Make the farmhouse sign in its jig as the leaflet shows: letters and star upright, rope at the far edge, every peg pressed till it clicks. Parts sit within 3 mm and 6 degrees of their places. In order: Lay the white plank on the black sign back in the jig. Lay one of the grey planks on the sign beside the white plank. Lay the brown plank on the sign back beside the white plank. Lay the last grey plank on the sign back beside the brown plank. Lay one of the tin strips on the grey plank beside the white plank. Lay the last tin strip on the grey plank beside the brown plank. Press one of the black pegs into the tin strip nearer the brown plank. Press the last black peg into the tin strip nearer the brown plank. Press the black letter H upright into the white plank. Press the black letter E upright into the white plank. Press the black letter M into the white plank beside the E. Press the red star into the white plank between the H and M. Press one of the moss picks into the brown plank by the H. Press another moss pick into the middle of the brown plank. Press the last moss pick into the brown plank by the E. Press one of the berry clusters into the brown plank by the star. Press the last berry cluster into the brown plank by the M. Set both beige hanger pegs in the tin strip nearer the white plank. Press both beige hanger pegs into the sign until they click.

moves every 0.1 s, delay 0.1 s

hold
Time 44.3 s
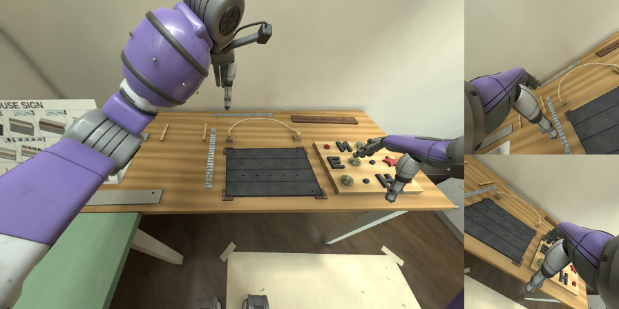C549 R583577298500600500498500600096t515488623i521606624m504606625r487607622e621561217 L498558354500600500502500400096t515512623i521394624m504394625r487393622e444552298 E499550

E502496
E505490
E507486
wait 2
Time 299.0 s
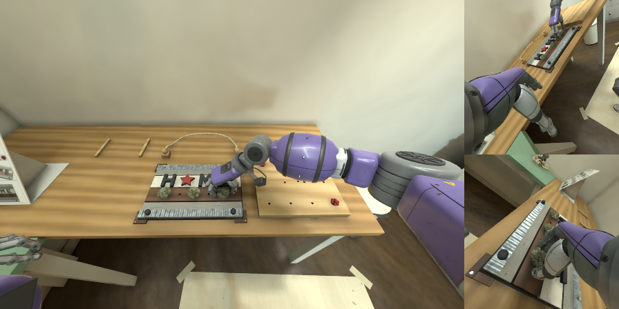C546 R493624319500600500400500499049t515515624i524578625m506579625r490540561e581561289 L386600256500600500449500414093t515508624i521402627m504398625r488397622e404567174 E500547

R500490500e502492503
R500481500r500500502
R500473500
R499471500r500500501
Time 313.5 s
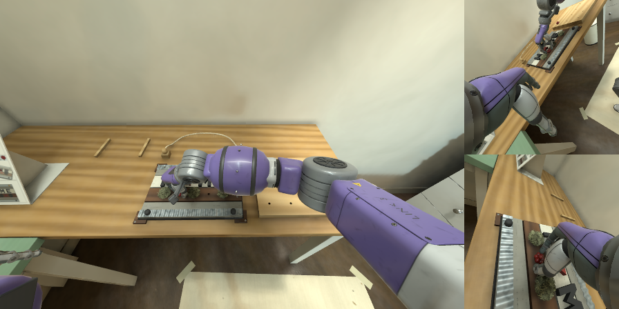C546 R453624319500600500415500553019t515523624i515568625m506545563r490543556e548569292 L386599256500600500449500414066t515508624i515399625m506456574r490460566e404567174 E500547

R501482500t500498500m500498507r500499505
R504474502t500498500i500503500m500498508r500499505
R510473504m500500506r500499505
R523479510m500501504r500499505
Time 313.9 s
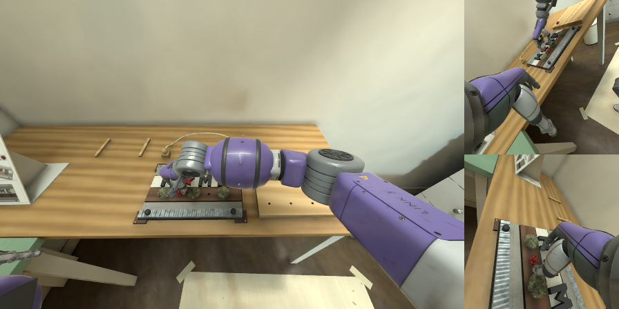C546 R456615320499600500415500553022t515521624i515574625m506543571r490541562e551564295 L386600256500600500449500414066t515508624i515399625m506456574r490460566e404567174 E500547

R536488515r500499504
R544495518m500500502
R548498520m500500501e539491496
R548500520e538490495
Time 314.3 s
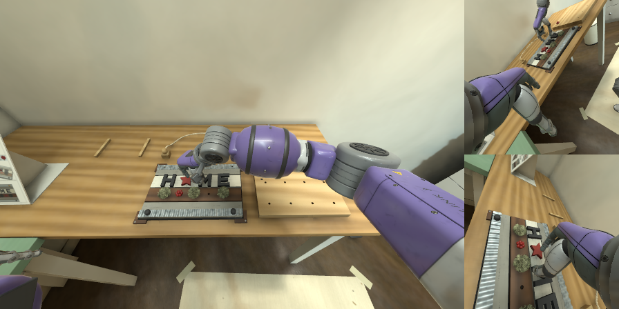C546 R473612327499600500415500553023t515521624i515574625m506544574r490540566e566561294 L386600256500600500449500414066t515508624i515399625m506456574r490460566e404567174 E500547

R548500520
R548500520
R548499521500500499500
R548501521
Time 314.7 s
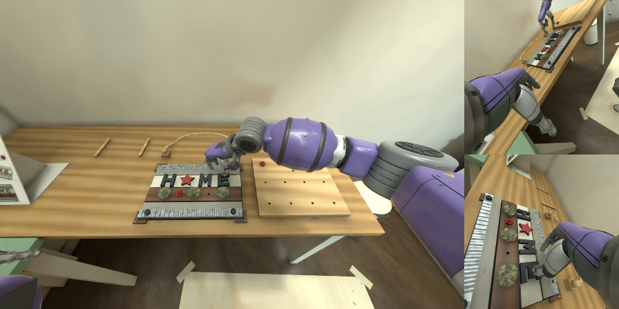C546 R494611335500600500415500553023t515521624i515574625m506544574r490540566e581557290 L386599256500600500449500414066t515508624i515399625m506456574r490460566e404567174 E500547

R547501520
R548501520
R549500520e522492489
R547500520e518492490
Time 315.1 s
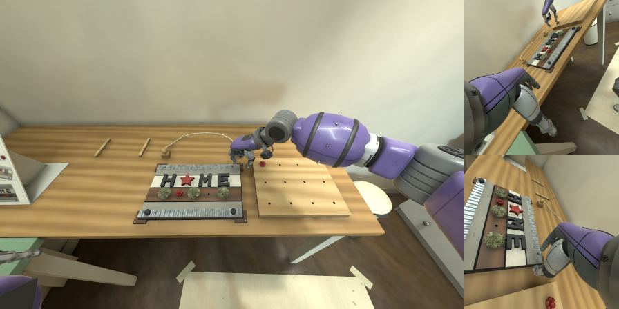C546 R514611344500600500415500552023t515521624i515574625m506544574r490540566e592555285 L386599256500600500449500414066t515508624i515399625m506456574r490460566e404567174 E500547

R546500519
R538501516
R531502512
R517501507
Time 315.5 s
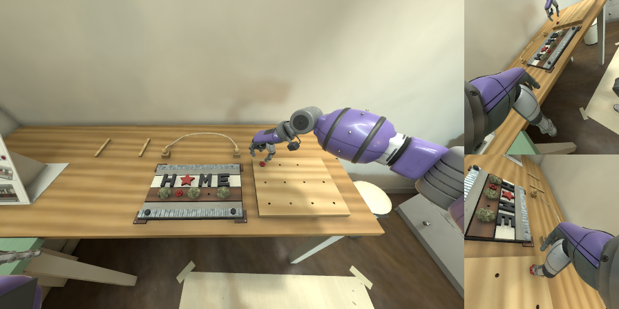C546 R531612351500600500415500553023t515521624i515574625m506544574r490540566e596554282 L386600256500600500449500414066t515508624i515399625m506456574r490460566e404567174 E500547

R506501502
hold
hold
R499510500
R498520501
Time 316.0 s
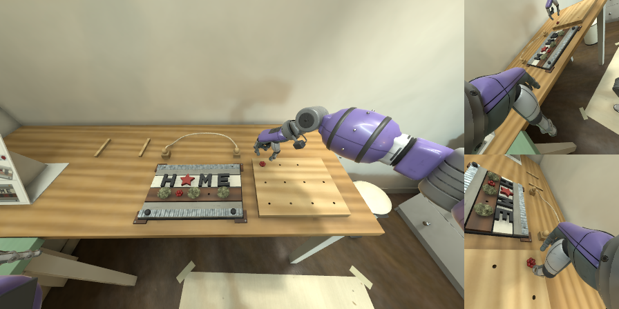C546 R533612352500600500415500553023t515521624i515574625m506544574r490540566e596554281 L386600256500600500449500414066t515508624i515399625m506456574r490460566e404567174 E500547

R499521500
R500515501
R500513500
R499511500
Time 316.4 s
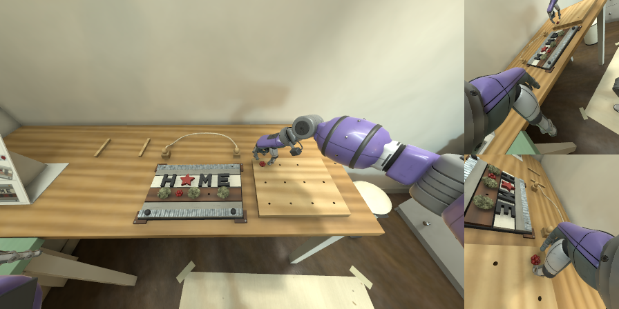C546 R532620352500600500415501552023t515521624i515574625m506544574r490540566e594558281 L386600256500600500449500414066t515508624i515399625m506456574r490460566e404567174 E500547

R500507500
hold
R500500500
Rt501502500i500498500
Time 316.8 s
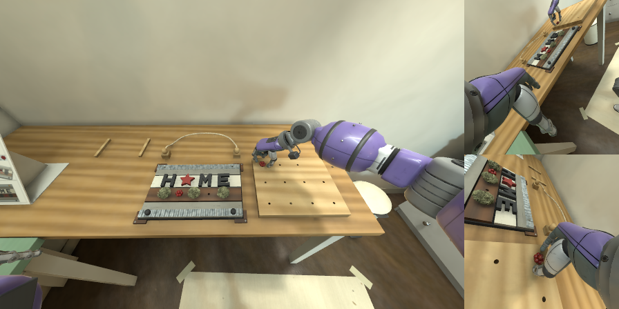C546 R532623352500600500415500553023t515521624i515574625m506544574r490540566e594559281 L386600256500600500449500414066t515508624i515399625m506456574r490460566e404567174 E500547

Rt501504500i500496500
Rt500504500
Rt500503500i500496500
Rt500503500i500497500
Ri500497500
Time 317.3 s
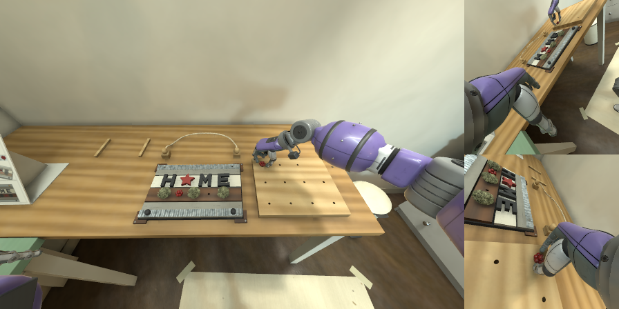C546 R532623352500600500415500553017t515525624i515569625m506544574r490540566e594559281 L386600256500600500449500414066t515508624i515399625m506456574r490460566e404567174 E500547

Rt500503500i500497500
Rt500503500i500496500
Rt500499500
Rt500503499i500497499
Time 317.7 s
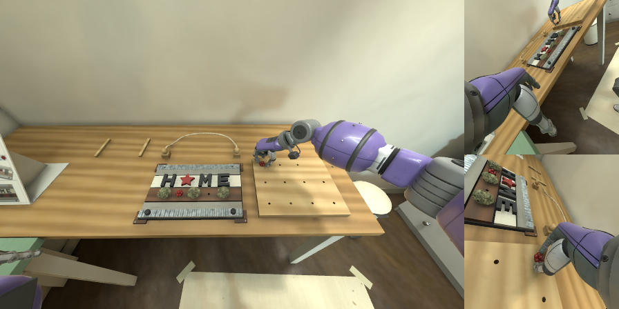C546 R532623352500600500415500553014t515527624i515566625m506544574r490540566e594559281 L386600256500600500449500414066t515508624i515399625m506456574r490460566e404567174 E500547

Rt501510498i501491498m500500497r500500497
Rt501517496i502486496
Rt501516496i502486496m500500497r500500497
Rt501517495i502484495m500500497r500500497
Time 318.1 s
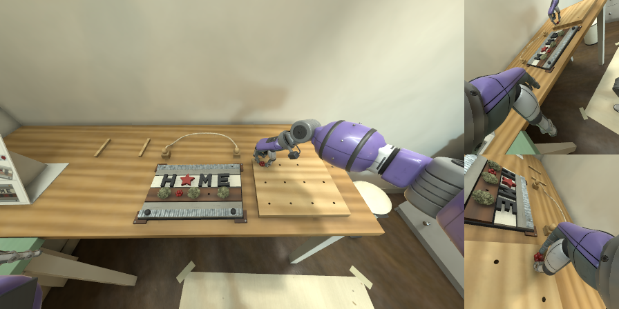C546 R532623352500600500415500553011t515529624i516565625m507544571r490540563e594559281 L386600256500600500449500414066t515508624i515399625m506456574r490460566e404567174 E500547

Rm500500497r500500497
R500499500m500500497r500500497
R500494500m500500497r500500497
R500489500
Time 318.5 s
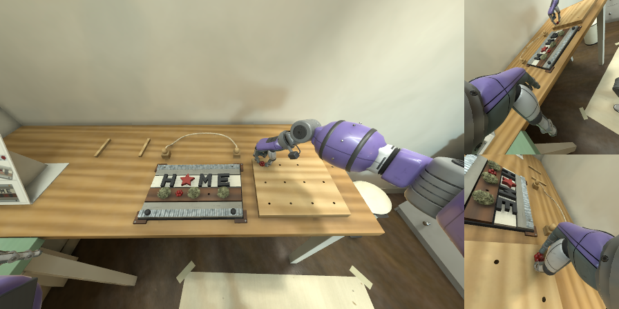C546 R532622352500600500415501553011t515529624i515565625m507544567r490540559e594559281 L386600256500600500449500414066t515508624i515399625m506456574r490460566e404567174 E500547

R500485500m500500497r500501498e504490501
R499484499
R494481497m500500497r500501498
R487482492
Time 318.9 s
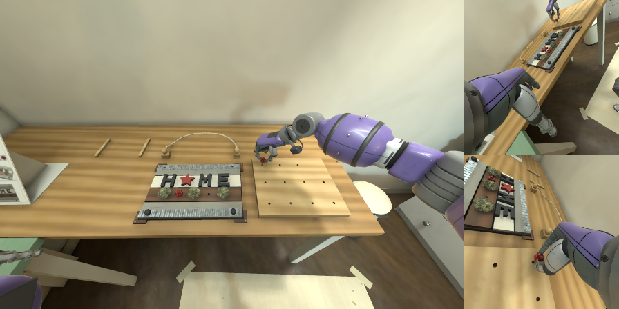C546 R531615351500600500415500553011t515529624i515565625m507544564r490541557e596555282 L386600256500600500449500414066t515508624i515399625m506456574r490460566e404567174 E500547

R476485485
R467493479t503516496m500501499r500502499
R460497476
R457499474
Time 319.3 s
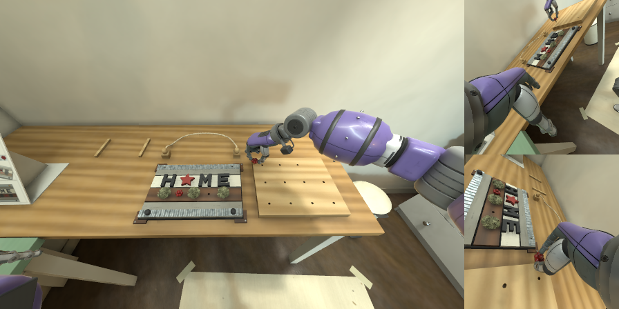C546 R518611343501600500415501553011t515529624i515565625m507545562r490543555e594554283 L386600256500600500449500414066t515508624i515399625m506456574r490460566e404567174 E500547

R456501473e486503509
R456501472e483504510
R457499473e481506510
R456500472e477509510
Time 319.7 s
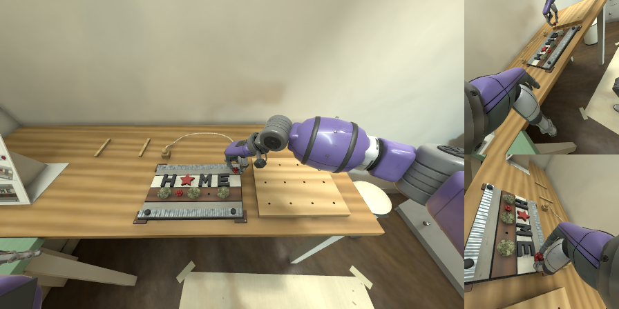C546 R500611332501600500415501553011t515529624i515565625m507545562r490544555e587556287 L386600256500600500449500414066t515508624i515399625m506456574r490460566e404567174 E500547

R458500475e476509510
R463501478e476509508
R471504481e480509506
R476506484500499501500e483508504
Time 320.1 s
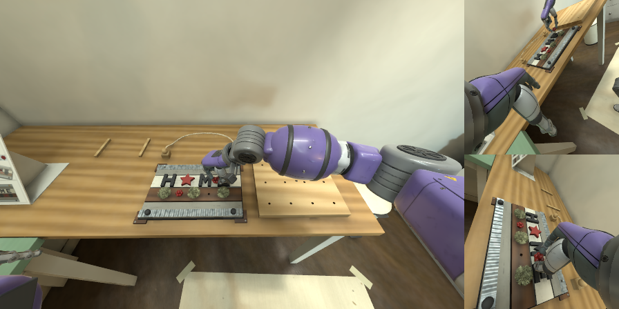C546 R484611322501600500415501553011t515529624i515565625m507545562r490544555e577560291 L386600256500600500449500414066t515508624i515399625m506456574r490460566e404567174 E500547

R485508490
R493508496
R498508499
R500505500
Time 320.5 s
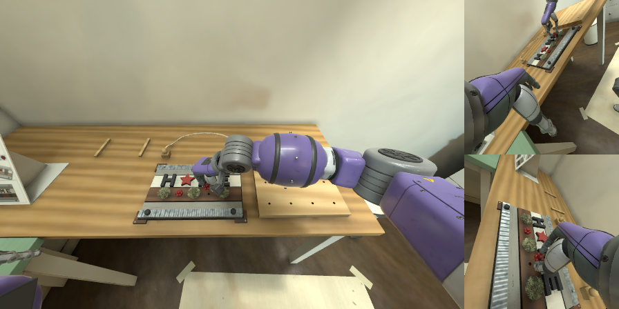C546 R480615319500600500415500552011t515529624i515565625m507545562r490544555e574562291 L386599256500600500449500414066t515508624i515399625m506456574r490460566e404567174 E500547

R500504500
R500503500
R500503500
R500502500
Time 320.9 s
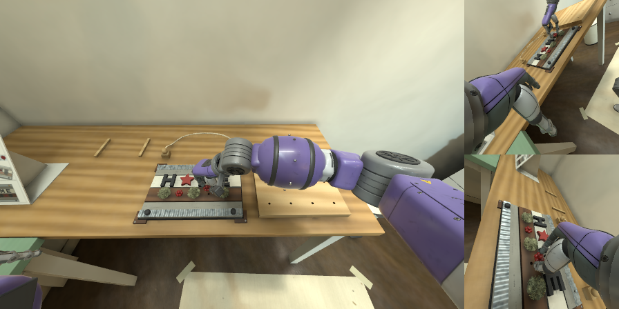C546 R480616319500600500415500552011t515529624i515565625m507545562r490544555e574563291 L386599256500600500449500414066t515508624i515399625m506456574r490460566e404567174 E500547

R500502500
hold
hold
Rt501516495
hold
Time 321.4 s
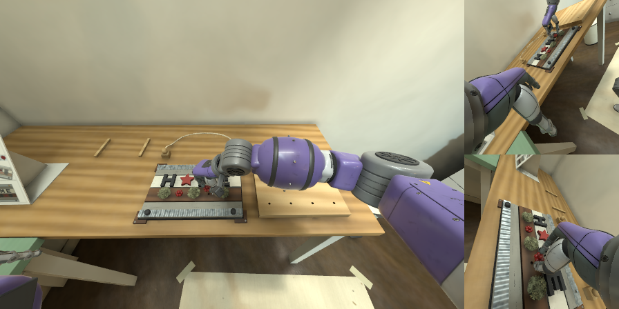C546 R480617319500600500415500552011t515529624i515565625m507545562r490544555e574563291 L386599256500600500449500414066t515508624i515399625m506456574r490460566e404567174 E500547

R501504500
R501509499
R501510499
R500509499
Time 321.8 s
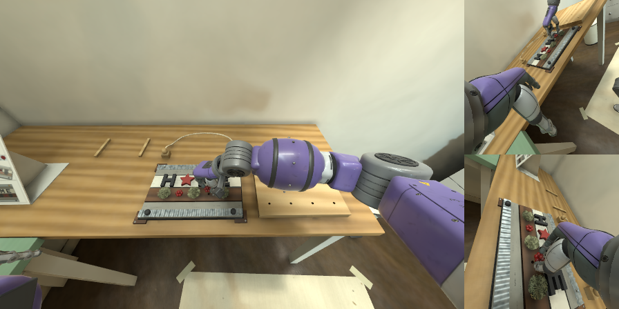C546 R480619319500600500415500552011t515529624i515565625m507545562r490544555e574565290 L386599256500600500449500414066t515508624i515399625m506456574r490460566e404567174 E500547

R500508500
R500507500
R500507500
R500508500
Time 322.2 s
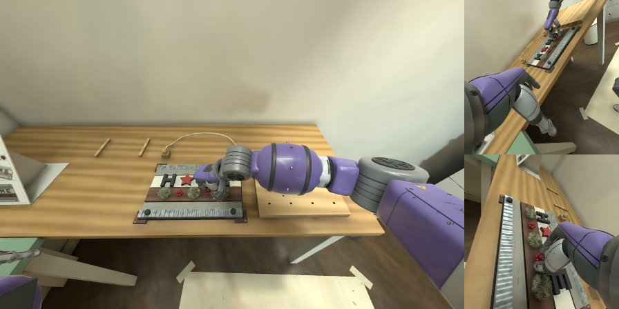C546 R480622319500600500415500552011t515529624i515565625m507545562r490544555e574567289 L386599256500600500449500414066t515508624i515399625m506456574r490460566e404567174 E500547

R500508500
R500507500
R500506500
R500505500500501499500
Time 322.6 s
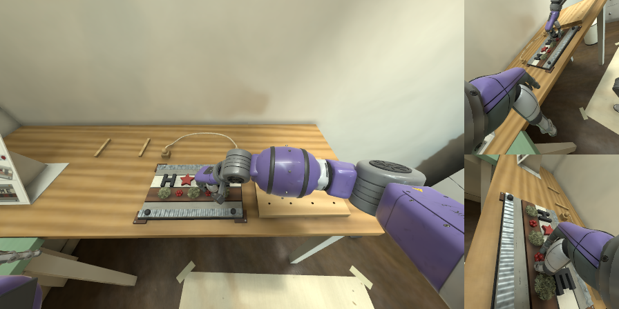C546 R480624319499600500415499552011t515529624i515565625m507545562r490544555e573568289 L386599256500600500449500414066t515508624i515399625m506456574r490460566e404567174 E500547

hold
hold
R501503500
R501501500t502513497i502488497
